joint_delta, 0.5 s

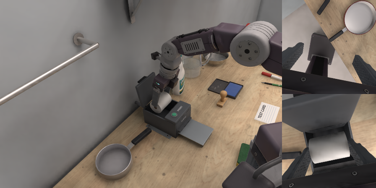R joints 48 68 47 1 49 -4, 458 -627 136, 19 -19 -96, -71 -71 0, 80. L joints -31 25 61 0 93 31, 407 -19 420, 0 0 -100, 0 -100 0, 110. Torso joints 823. Camera 547 61 740, -1 -77 -64, -99 10 -11

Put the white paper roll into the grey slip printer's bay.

R500515501500484500494 L500499501500500500500
